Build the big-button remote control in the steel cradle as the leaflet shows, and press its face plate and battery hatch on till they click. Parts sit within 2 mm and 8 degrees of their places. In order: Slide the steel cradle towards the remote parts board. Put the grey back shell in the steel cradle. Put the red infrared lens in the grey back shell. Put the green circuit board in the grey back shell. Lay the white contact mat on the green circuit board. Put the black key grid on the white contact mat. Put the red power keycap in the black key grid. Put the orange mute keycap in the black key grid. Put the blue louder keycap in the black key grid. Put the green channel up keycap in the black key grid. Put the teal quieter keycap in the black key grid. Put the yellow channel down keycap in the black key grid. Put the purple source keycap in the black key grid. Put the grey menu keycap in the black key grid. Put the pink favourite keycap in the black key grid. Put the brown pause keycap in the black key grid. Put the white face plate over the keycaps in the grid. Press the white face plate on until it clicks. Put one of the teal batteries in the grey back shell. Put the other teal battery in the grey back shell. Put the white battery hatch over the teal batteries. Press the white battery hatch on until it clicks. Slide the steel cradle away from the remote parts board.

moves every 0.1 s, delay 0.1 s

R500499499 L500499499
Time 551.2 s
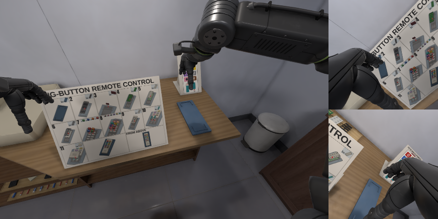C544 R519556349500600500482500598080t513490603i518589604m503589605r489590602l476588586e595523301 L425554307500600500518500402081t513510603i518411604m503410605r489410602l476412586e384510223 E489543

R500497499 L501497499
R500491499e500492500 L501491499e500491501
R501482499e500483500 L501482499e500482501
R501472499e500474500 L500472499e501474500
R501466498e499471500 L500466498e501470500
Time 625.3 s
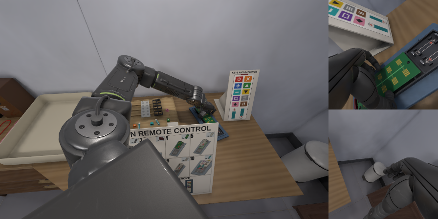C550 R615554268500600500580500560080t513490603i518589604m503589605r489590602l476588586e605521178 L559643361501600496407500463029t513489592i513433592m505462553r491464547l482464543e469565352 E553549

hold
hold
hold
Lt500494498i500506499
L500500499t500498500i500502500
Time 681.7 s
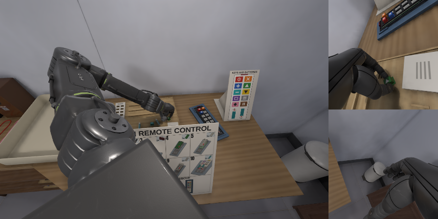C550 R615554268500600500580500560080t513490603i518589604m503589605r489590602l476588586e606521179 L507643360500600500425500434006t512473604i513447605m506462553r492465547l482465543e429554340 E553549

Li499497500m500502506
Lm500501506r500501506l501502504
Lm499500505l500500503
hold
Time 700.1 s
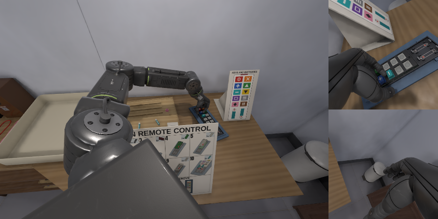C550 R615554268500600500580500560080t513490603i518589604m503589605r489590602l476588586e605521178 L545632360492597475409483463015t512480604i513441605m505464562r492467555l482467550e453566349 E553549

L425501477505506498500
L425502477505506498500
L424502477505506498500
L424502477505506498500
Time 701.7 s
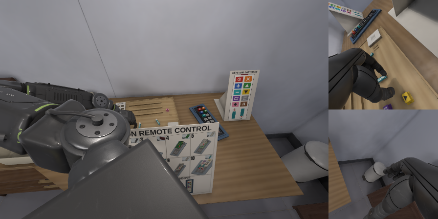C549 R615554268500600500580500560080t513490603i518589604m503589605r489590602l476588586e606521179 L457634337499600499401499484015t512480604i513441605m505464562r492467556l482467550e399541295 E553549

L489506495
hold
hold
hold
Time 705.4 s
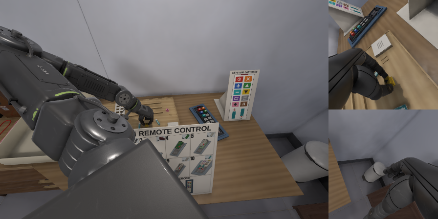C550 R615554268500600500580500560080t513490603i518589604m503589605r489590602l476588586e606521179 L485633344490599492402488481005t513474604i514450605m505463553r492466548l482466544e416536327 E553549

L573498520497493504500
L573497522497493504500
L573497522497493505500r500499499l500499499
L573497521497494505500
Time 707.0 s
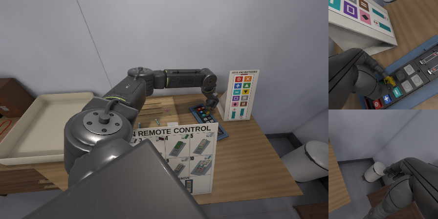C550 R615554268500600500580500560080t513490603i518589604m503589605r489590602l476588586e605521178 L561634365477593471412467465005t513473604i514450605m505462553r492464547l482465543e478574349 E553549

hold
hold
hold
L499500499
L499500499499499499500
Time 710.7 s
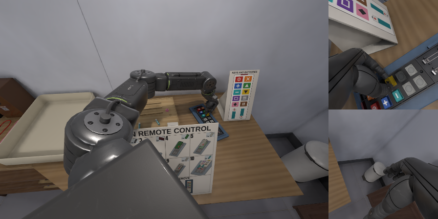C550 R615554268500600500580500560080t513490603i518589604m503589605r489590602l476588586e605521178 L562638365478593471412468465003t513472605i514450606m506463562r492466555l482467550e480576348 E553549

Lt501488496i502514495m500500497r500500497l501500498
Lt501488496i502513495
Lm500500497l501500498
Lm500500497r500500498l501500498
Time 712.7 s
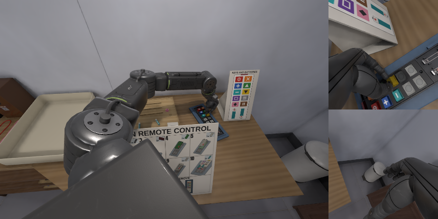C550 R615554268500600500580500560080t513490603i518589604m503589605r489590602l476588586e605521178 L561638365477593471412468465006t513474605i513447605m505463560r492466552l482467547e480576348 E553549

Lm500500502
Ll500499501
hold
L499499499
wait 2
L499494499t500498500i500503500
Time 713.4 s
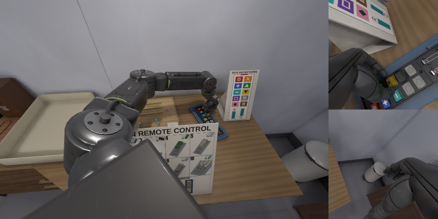C550 R615554268500600500580500560080t513490603i518589604m503589605r489590602l476588586e605521178 L561638365477593471412468465014t513479604i513442605m505464563r492467555l482467550e480576349 E553549

L499489498501500500500t500496500i500505500
L500488496504500497500t500496500i500505500
L500491493508500495500t500496500i501506500
L500496490511501491500t500497500i501506500
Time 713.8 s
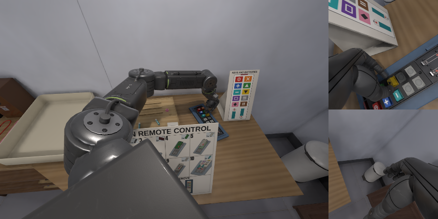C550 R615554268500600500580500560080t513490603i518589604m503589605r489590602l476588586e605521178 L562635365479594473412470464008t513476604i513447606m505464563r492467555l482467550e479575349 E553549

L501498487513501489500t500497500i501506500
L501500486515502488500t500497500i501506500
L501500485515502488500t500496500i501506499
L501500486514502488500i500505499e485500500
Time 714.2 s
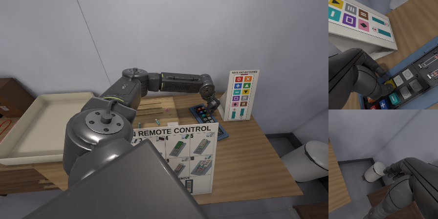C550 R615554268500600500580500560080t513490603i518589604m503589605r489590602l476588586e605521178 L562635362489599487409485462001t513472604i514454606m505464563r492467555l482467550e473575349 E553549

L501502487511502490500t500496500e487501499
L500504491508501493500t500496500
L500507494t499496500
L499510497502500498500t499496500
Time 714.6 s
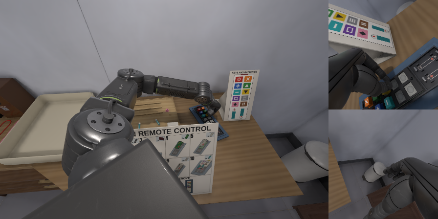C550 R615554268500600500580500560080t513490603i518589604m503589605r489590602l476588586e605521178 L563636359499600499407498463000t513468604i514457605m505464563r492467555l482467550e468575349 E553549

L499510499t500495500i500501500
L498507502t501496499i501503499
L498504504t501492497i501509497m500500498r500499498l500500498
L497501504t501487495i502514495m500500497r500500497
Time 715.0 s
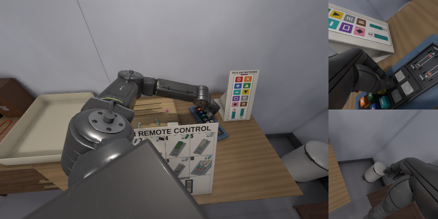C550 R615554268500600500580500560080t513490603i518589604m503589605r489590602l476588586e605521178 L563639359500600500407500463000t513466605i514457605m505464562r492466555l482467550e468577349 E553549

L497500504l501500498
L498499503m500500497r500500498l501500498
L498499503t503495499i501504499m500500497r500500498
L498499503t504500501i500497501r500499499l500500498
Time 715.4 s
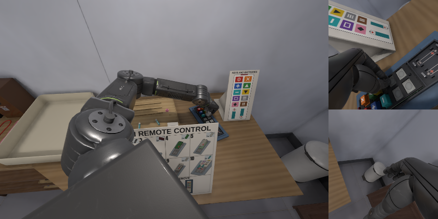C550 R615554268500600500580500560080t513490603i518589604m503589605r489590602l476588586e605521178 L562639360500600500407500463000t509461603i515463604m505464559r492466552l483467548e468577349 E553549

L498499503t504501501i499497501m500500501r500499501l499500500
L498499503t504501501i499496501m500500503r500500502l500500502
L498499503m500500504r500500503
Ll500500502
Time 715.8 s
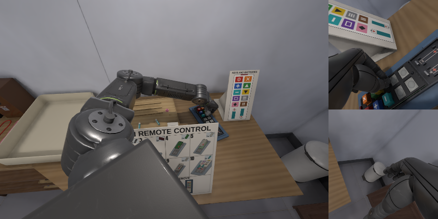C550 R615554268500600500580500560080t513490603i518589604m503589605r489590602l476588586e605521178 L562639362500600500407500463000t509463604i515461604m505464560r492466553l482467548e467576349 E553549

Lm500500502r500500502
L499497499l500500501
L500495498i499497501
L499490499t503502500i499493502
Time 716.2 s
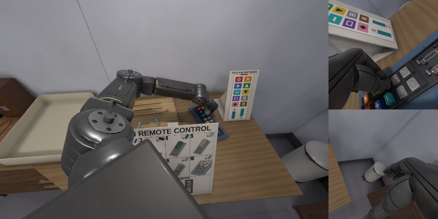C550 R615554268500600500580500560080t513490603i518589604m503589605r489590602l476588586e605521178 L562639362500600500407500463000t510466605i515461604m505464562r492466555l482467549e467576349 E553549

L499488501t502509500i498485502
L497488505t502513500i498483501
L496491508t501512499i498484500
hold
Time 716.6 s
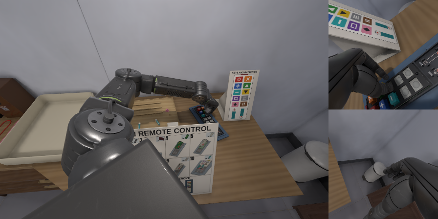C550 R615554268500600500580500560080t513490603i518589604m503589605r489590602l476588586e605521178 L561636363500600500407500463007t512475605i513447607m505464562r492466555l482467550e466575349 E553549

Li500496499
Lt500501500
L499499500
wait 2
Le503495502
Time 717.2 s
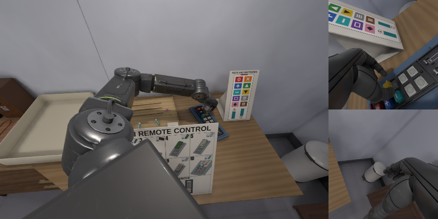C550 R615554268500600500580500560080t513490603i518589604m503589605r489590602l476588586e605521178 L561635364500600500407500463015t512480604i513441606m505464562r492466555l482467550e466574349 E553549

L500499499e505488504
Le506481506
Le508476507
Le510474507
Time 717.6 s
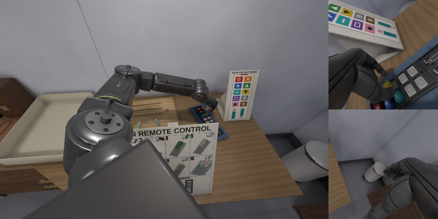C550 R615554268500600500580500560080t513490603i518589604m503589605r489590602l476588586e605521178 L561635364500600500407500463015t512480604i513441606m505464562r492466555l482467550e467572350 E553549

Le510475506
hold
hold
hold
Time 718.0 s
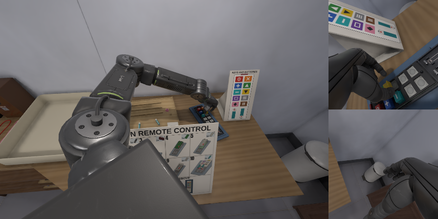C550 R615554268500600500580500560080t513490603i518589604m503589605r489590602l476588586e605521178 L561634364500600500407500463015t512480604i513441606m505464562r492466555l482467550e469563352 E553549

hold
hold
L498500502496500499500t500499500i500503500
L497501504492500497500t500497500i500504499
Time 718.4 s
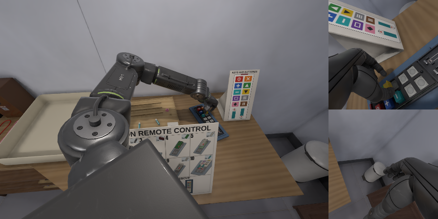C550 R615554268500600500580500560080t513490603i518589604m503589605r489590602l476588586e605521178 L561634364500600500407500463015t512480604i513441606m505464562r492466555l482467550e469563352 E553549

L495503508486500495500t501493499i501508498m500500499r500500499l500500499e497497500
L495504511483500493500t500499500i500501500m500500501r500500501l500500501e499499500
L496504511484500493500t500497499i500504499m500500499r499500500l500501500
L497505509488500494500t499501501i499498501m500500501r500500501l500500501
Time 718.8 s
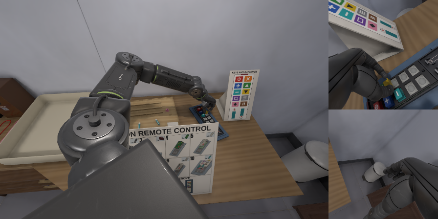C550 R615554268500600500580500560080t513490603i518589604m503589605r489590602l476588586e605521178 L560636366504599486407499463008t513476604i513446605m505464562r492466555l482467550e468563352 E553549

L498506505t500501501
L499508502
L499506500i500499500
hold
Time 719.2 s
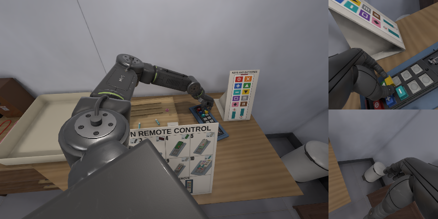C550 R615554268500600500580500560080t513490603i518589604m503589605r489590602l476588586e605521178 L559638368508597478407500463009t513476605i513445605m505464563r492466556l482467550e468564352 E553549

hold
hold
Lt499496500i500502500
Lt499494499i500504500
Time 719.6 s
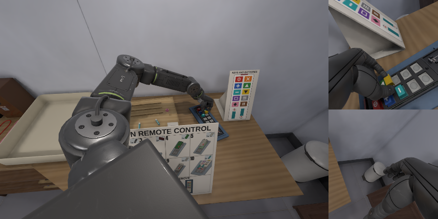C550 R615554268500600500580500560080t513490603i518589604m503589605r489590602l476588586e605521178 L559639368508597478407500463010t513477605i513445605m505464563r492466556l482467550e468565352 E553549

Lt499493499i500505500
Lt500494500i500505500
Li500505500
Lt501496499i501505499m500500499
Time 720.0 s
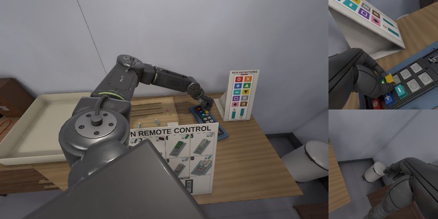C550 R615554268500600500580500560080t513490603i518589604m503589605r489590602l476588586e605521178 L559639368508597478407500463001t513470605i513449606m505463563r492466556l482467550e468565352 E553549

Lt500499500
Lt500496499i501504499
Lt500492498i501507498m500500498r500500498l500500498
Lt500488495i501510496m500500497
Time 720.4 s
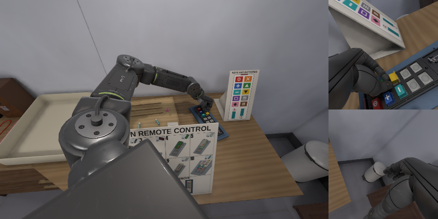C550 R615554268500600500580500560080t513490603i518589604m503589605r489590602l476588586e605521178 L559639368508597478407500463000t513467604i514454605m505463562r492466556l482467550e468565352 E553549

Lt499503501i499497501m500500501r499500500l501500500
Lt500505501l500500501
Lr500500501
hold
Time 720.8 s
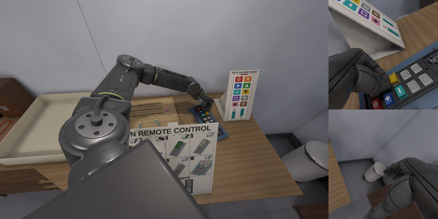C550 R615554268500600500580500560080t513490603i518589604m503589605r489590602l476588586e605521178 L559639368508597478407500463000t512467604i514453605m506463562r491466555l482467550e468565352 E553549

hold
hold
hold
L500495499
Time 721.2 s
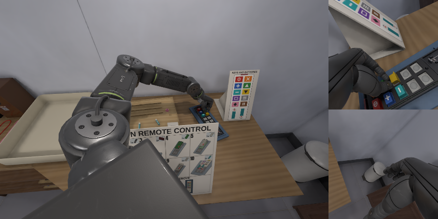C550 R615554268500600500580500560080t513490603i518589604m503589605r489590602l476588586e605521178 L559639368508597478407500463000t513468604i513453605m505463563r492466555l482467550e468565352 E553549

L500491498499501500500t500504500i500497500
L501490498495503500500t499508500i499493500
L502492497491506499500t500507500
L503496496486510499500
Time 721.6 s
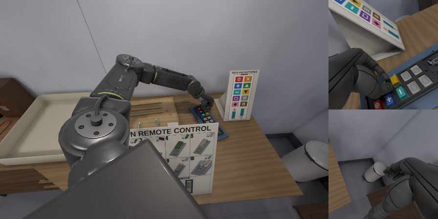C550 R615554268500600500580500560080t513490603i518589604m503589605r489590602l476588586e605521178 L560637368508597476407499465004t512473604i513449605m505463563r492466555l482467550e468564352 E553549

L504498495484512499500
L504501495485511499500
L503502496489508499500
L501504497493504499500
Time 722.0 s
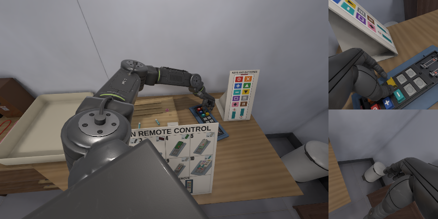C550 R615554268500600500580500560080t513490603i518589604m503589605r489590602l476588586e605521178 L561636366505592460403494476008t513476604i513446605m505463563r492466555l482467550e472568351 E553549

L500505498
L499506498
L500505499
L500504499
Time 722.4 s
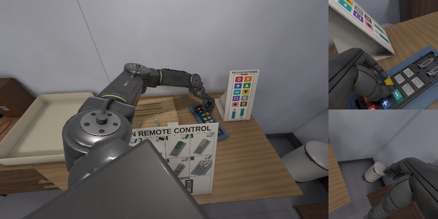C550 R615554268500600500580500560080t513490603i518589604m503589605r489590602l476588586e605521178 L561638366504590456403494478008t513476604i513446605m506463563r492466555l482467550e474571350 E553549

hold
hold
hold
hold
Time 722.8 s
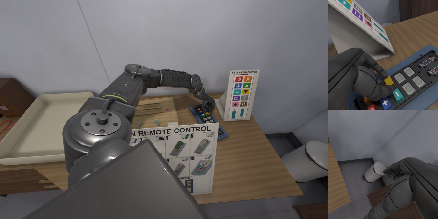C550 R615554268500600500580500560080t513490603i518589604m503589605r489590602l476588586e605521178 L561639366504590456403494478008t513475604i513446605m506463563r492466555l482467550e474572350 E553549

hold
hold
hold
hold
